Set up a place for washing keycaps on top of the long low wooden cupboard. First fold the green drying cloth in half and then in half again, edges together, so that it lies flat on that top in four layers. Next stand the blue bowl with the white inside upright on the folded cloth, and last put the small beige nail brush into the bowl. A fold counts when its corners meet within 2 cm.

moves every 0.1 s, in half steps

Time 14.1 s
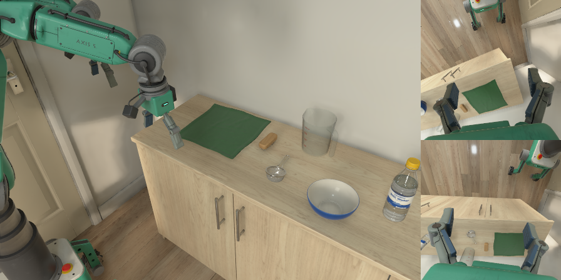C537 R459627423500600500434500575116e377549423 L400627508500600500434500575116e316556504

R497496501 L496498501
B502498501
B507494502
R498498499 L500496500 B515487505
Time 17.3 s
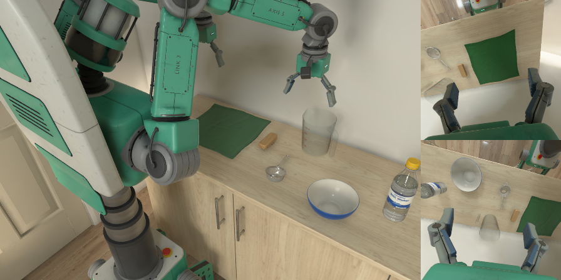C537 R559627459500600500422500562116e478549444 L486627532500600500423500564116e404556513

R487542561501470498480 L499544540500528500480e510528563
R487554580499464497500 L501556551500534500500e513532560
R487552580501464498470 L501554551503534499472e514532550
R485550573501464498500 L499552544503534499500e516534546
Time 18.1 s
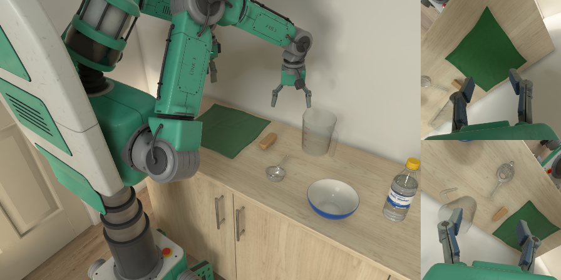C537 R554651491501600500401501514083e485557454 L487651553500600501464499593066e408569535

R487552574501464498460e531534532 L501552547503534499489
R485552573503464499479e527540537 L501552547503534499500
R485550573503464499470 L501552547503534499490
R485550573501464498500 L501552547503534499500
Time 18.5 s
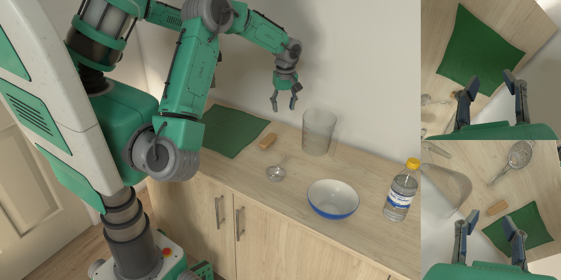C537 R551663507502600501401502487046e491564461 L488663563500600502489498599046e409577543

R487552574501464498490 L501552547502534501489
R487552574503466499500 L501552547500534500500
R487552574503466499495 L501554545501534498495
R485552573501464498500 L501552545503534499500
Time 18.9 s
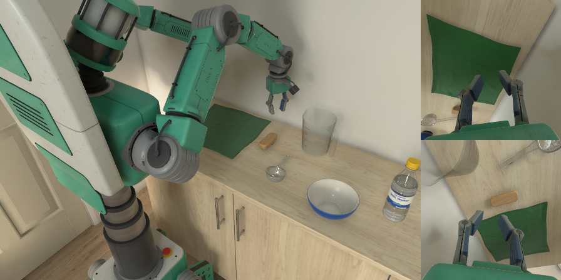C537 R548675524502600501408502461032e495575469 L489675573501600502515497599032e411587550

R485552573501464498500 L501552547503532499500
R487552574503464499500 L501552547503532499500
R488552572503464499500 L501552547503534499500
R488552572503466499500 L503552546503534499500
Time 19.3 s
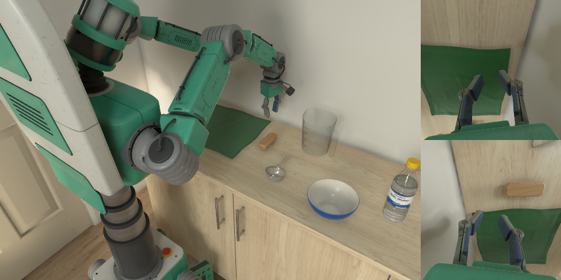C537 R546687540502600502422503438032e500590477 L489687584502600503539496592032e413599555

R488552572501466496500 L503552546502534501500
R488552572501464496500 L501552545502534501500
R487548567503466499500 L501550540503532499500
R492528542503480499500 L500530525501520498500
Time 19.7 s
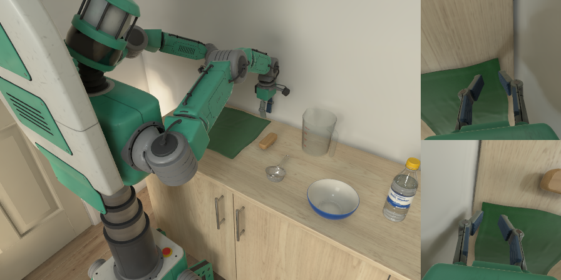C537 R543699555502600503439504421032e503610483 L490699593502600503559496580032e415613558

R496508511
hold
hold
R499496497
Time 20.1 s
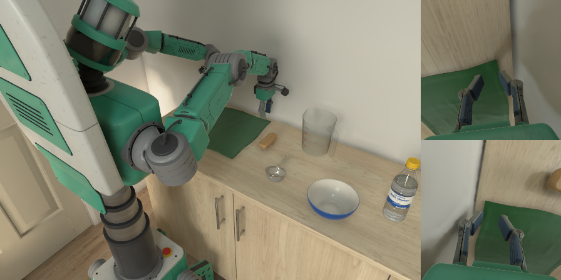C537 R543699556503600504440505420032e503613484 L490699594503600503560496580032e415615558

hold
L497496497
L498494495
hold
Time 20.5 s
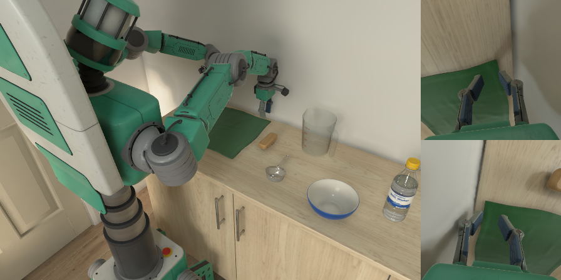C537 R543699556503600504440505420032e503613484 L490699594503600503560496580032e415615558

hold
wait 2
Re521516495
Re531516490
R499496496500500500500e534518487
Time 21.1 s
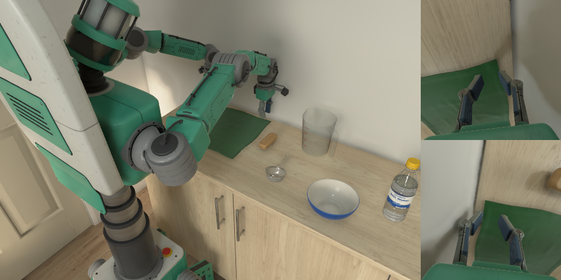C537 R543699556503600504440505420032e506613482 L490699594503600503560496580032e415614558

Re534522488
Re532522486
Re530524487
Re527528490
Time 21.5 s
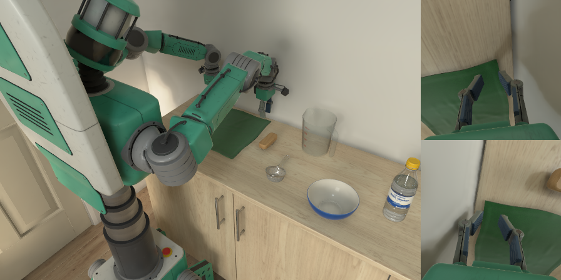C537 R543699556503600503440504420032e512614479 L490699593503600503560496580032e415614558

Re525530490
Re525532490
Re523532489
Re522538493
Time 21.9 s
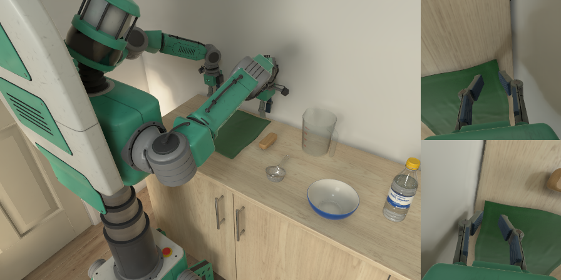C537 R543699556503600503440504420032e518617476 L490699593503600503560496580032e415614558

Re517538493
Re515538493
Re513538494
Re510540497
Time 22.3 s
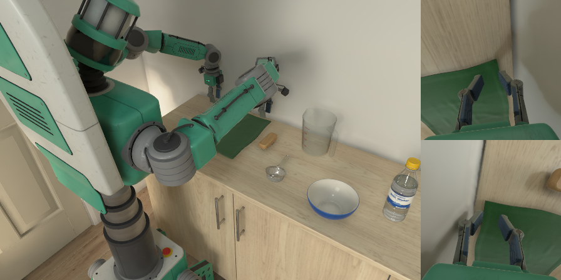C537 R543699556503600503440505420032e523622473 L490699593503600503560496580032e415614558

hold
hold
hold
hold
hold
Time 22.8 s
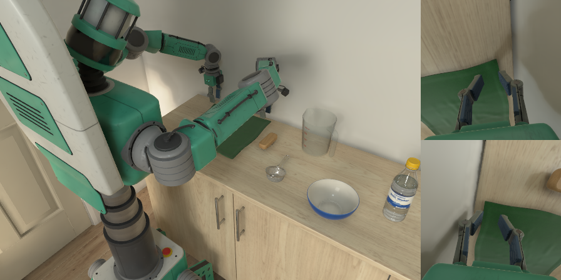C537 R543699556503600503440504420032e524625472 L490699593503600503560496580032e415614558

R496524494 L496524499
R492548493 L496550499502500501500
R494552494500498500500 L498554499
R498534495500498500490 L498534499500498500490
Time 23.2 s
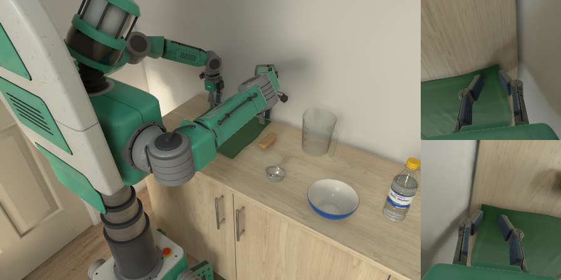C537 R542707555503600503440504420032e524629472 L490707594502600504560496580032e417620558

R494514492 L494514494501498498500
R491506488500500500490 L491506490501500498490
R491506488 L492506493500500500490
R493504489500500500490e508510490 L491506490500500500490
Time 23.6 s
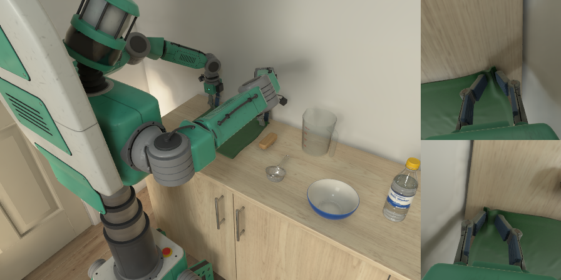C537 R541709554503600504441504420021e525629472 L489709592503600503560496580021e416620558

R493504489500500500490e506508494 L491504490502500501490
R491504488500500500490e504504495 L491504490500500500490
R493504491500500500490 L493502491500500500490
R496502494499502502490 L493502495499500502493
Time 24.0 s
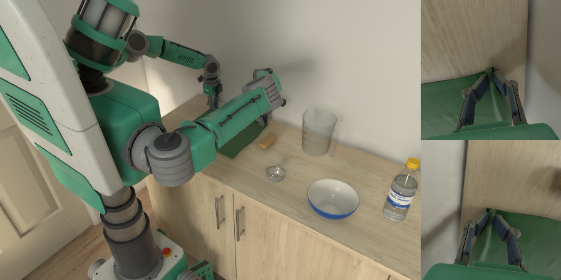C537 R540709552503600504441505420012e527628470 L488709591503600504560495580012e415618559

R497504497499500502493
R497504497498500499493 L497504497500500500495
R497504497498500499493
R499504497
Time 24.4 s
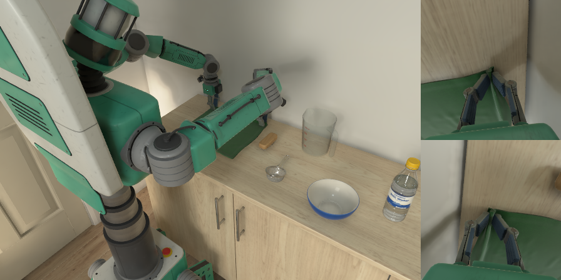C537 R540709552503600504440505420007e527628470 L488709591503600504560495580006e415617559

hold
hold
hold
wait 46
R490472486 L489472488e487482508
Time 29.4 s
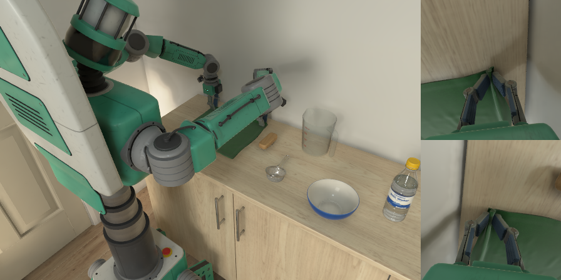C537 R540708552503600503440504420007e527628470 L488708591503600504560495580006e415618559

R483442475 L481440476
R474422465 L473420467
R465422456 L465420456
R458432445499500502500e529444455 L456432444497500501500
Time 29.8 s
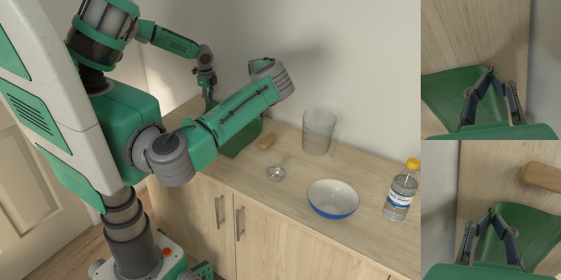C537 R534694544503600504440505420007e533614462 L482693583503600504560495580006e409601560

R449442433497500503500e528450450 L447442433
R442454424e524454451 L442454424497500503500
R439468421497500503500e520462454 L437468421497500503500
R439494421497500503500e518476462 L437494421497500503500
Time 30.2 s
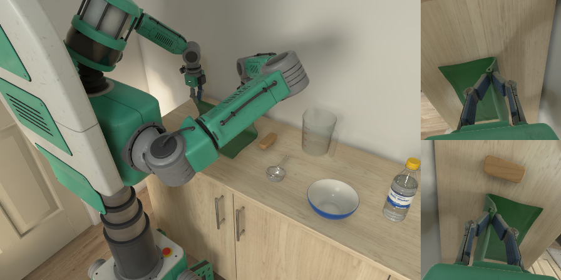C537 R523686529502600503440503420007e539603450 L470686567502600503560497580006e400584557

R440516424495500502500e515488469 L438518423495500502500
R442538429495500502500 L440540428
R448548437 L448548437497500503500
R460546450 L460548450
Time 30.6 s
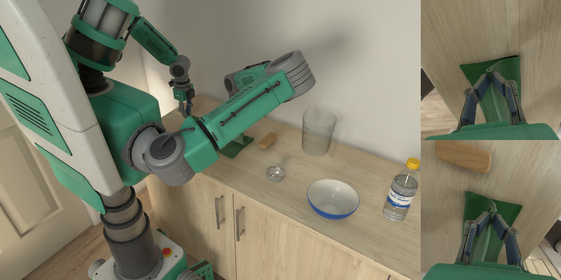C537 R511695514501600501440501420007e541601445 L458695552500600501560499580006e399579554

R473540463 L470544464
R477540469e508526501 L475542470
R478538473499500502534e508528503 L478538473500500500536
R486522485e503514503 L487522483
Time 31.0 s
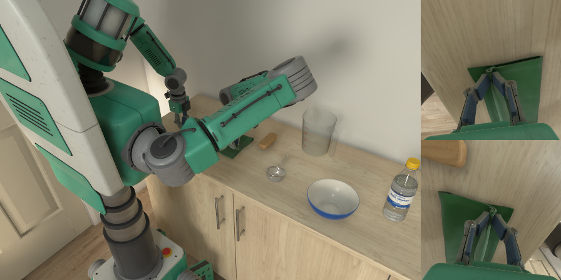C537 R507704508500600501440500420008e542604445 L454704546500600501560500580006e404580551

R494506494 L494506494
hold
hold
hold
